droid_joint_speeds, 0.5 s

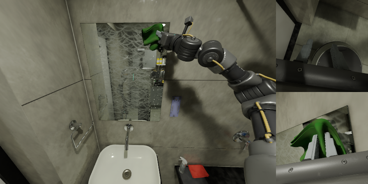R joints 121 62 -76 105 -24 -39 -79, 611 -382 1781, 90 5 42, 6 -100 0, 15. L joints -11 31 -64 89 24 -31 -148, 246 195 719, 50 -18 -85, -34 -94 0, 44. Torso joints 938. Base. Head -24 22. Camera 130 -38 1672, 85 -38 -37, -41 -91 0

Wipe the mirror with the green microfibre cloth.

[-0.29, 0.23, -0.07, 0.41, -0.03, -0.16, 0.14, 0.92, 0.00, -0.01, 0.00, -0.01, 0.00, 0.00, 0.00, 0.60, 0.002, 0.000, 0.000, 0.000, 0.00, 0.00]
